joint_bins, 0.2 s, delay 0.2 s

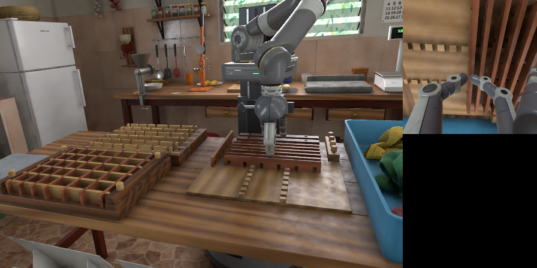R joints -74 66 -58 100 49 67 134, 528 305 79, 0 0 -100, -96 -27 0, 3, tips 0 -17 174, 30 121 160, 0 9 175, -30 122 160. Torso joints 830. Base. Camera 1355 626 418, -78 -55 -30, -56 82 -6

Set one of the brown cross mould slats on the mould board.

130 132 131 126 133 125 128 26 128 128 128 128 128 128 128 128 128 128 128 128 128 128 128 128
